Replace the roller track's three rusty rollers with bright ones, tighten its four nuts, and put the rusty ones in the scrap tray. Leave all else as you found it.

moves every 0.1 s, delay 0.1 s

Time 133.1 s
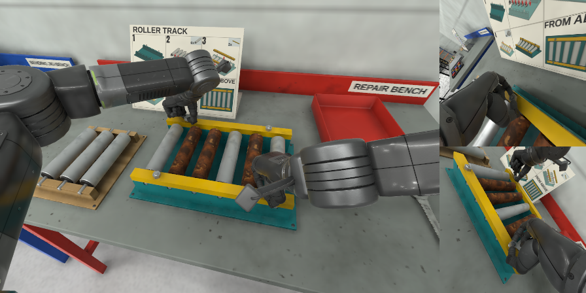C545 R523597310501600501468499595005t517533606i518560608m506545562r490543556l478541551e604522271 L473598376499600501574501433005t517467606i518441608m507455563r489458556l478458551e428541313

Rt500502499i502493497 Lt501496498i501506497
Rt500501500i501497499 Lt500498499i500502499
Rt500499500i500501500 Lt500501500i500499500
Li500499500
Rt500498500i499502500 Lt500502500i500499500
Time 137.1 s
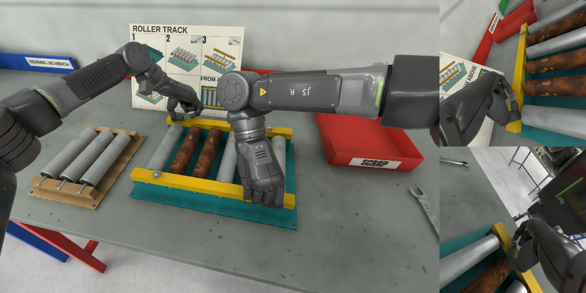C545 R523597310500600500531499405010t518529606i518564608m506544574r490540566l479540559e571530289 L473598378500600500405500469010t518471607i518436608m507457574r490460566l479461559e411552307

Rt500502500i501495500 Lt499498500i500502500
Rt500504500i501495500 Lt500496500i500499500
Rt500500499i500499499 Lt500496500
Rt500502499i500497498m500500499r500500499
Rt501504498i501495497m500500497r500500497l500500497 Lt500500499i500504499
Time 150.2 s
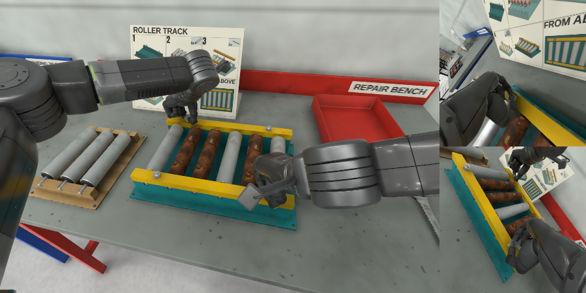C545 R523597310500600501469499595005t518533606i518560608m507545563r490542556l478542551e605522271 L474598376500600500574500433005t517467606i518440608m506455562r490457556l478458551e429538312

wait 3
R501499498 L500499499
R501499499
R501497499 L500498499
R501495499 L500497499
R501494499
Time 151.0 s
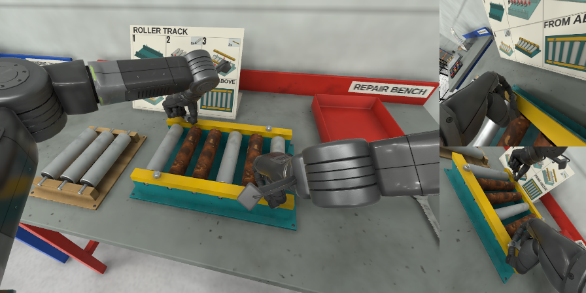C545 R523597310500600501469499595005t518533606i518560608m507545563r490542556l478542551e605521271 L473598376500600500574500433005t517467606i518440608m506455562r490457556l478458551e429538312

R501494499 L500496499
R500494499500500500500
R500494499
hold
hold
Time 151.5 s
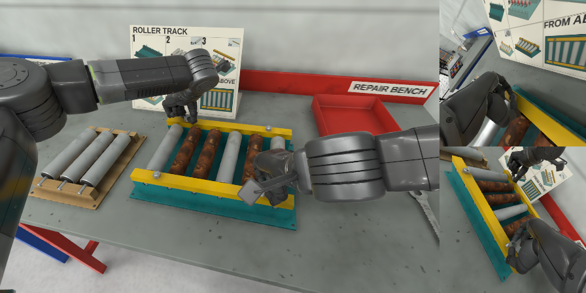C545 R523594310500600500469500595005t517533606i518559608m507545563r490542556l478542551e605520270 L473598376500600500574500433005t517467606i518440608m506455562r490457556l478458551e428538312

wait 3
L500499499500500500500
hold
hold
L500498499
L500499499500500500500
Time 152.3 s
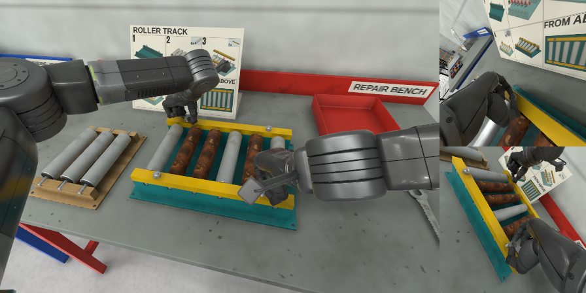C545 R523594310500600500469500595005t517533606i518559608m507545563r490542556l478542551e605520270 L473598376500600500574500433005t518467606i518440608m506455562r490457556l478458551e428538312

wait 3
Lt501496498i501503498
Lt500499500i500501500
Lt500501500i500499500
Lt500502500i500499500
Li500498500
Lt500502500i500498500
Lt500506500i499494500m500501502r500501502l500501501
Lt499508501i499493499m500502506r500502504l500502503
Ri501492497 Lt499505500m500502507r500503505l501502506
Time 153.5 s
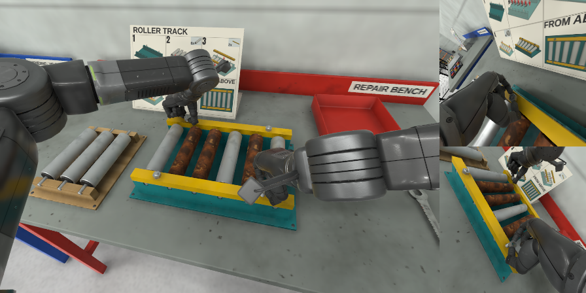C545 R523594310500600500469500595005t517533606i518559608m507545563r490542556l478542551e605520270 L473598376500600500574500433011t518471606i518435608m506455563r490457556l478458551e428538312

Lm500501507r500501506l500501504
L500498499500504500500m500500505
L500498500499521500500m500499504r500500504l500500502
L500498501499538500500r500500502
L499498501500546500500r500500502e462501487
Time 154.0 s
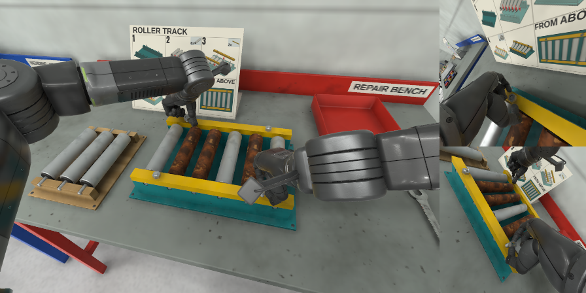C545 R523594310500600500469500595005t517533606i518559608m507545563r490542556l478542551e604520269 L473598376500600499559499419018t517476606i517430607m506456573r490460565l478460557e425538312

L499499500501548499500l501500501
L499499500500549499500
L500500500500548499500e471509487
L500499501501546499500l500501501
L501498501501543499500
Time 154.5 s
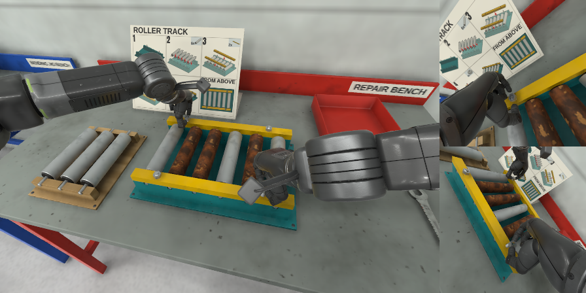C545 R523594310500600500469500595005t517533606i518559608m507545563r490542556l478542551e605520270 L473598377499600499486499401019t517476606i517430607m506456574r490459566l479460559e408541305

L501498500500542499500
L501499500500540499500
L501499500500541499500
L501499500500544500500
L501499500501539500500
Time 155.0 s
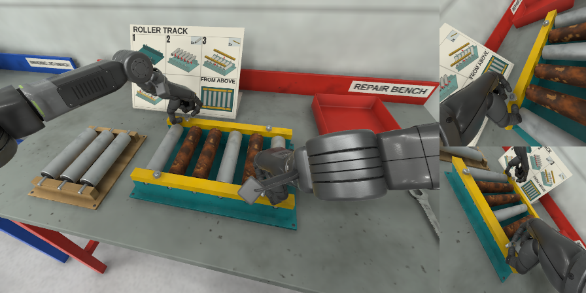C545 R523594310500600500469500595005t517533606i518559608m507545563r490542556l478542551e605520269 L473598378499600499417499444019t517476606i517430607m506456574r490459566l479461560e405548304

L502499499501523499500
hold
hold
Lt500498500i500501500
Lt501495500i501505500
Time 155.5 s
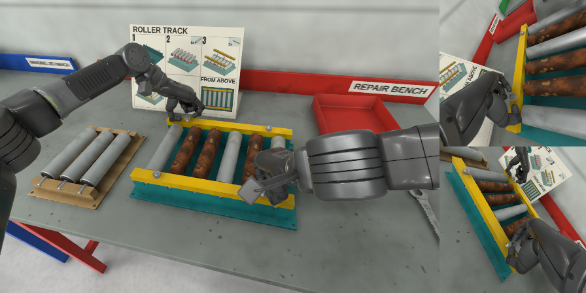C545 R523594310500600500469500595005t517533606i518559608m507545563r490542556l478542551e605520269 L473598378500600500405500469019t517476606i517430607m506456574r490459566l479461560e410553307

hold
Li500505500
Li500505500
Lt500499500i500505500
Lt500498500i501505500
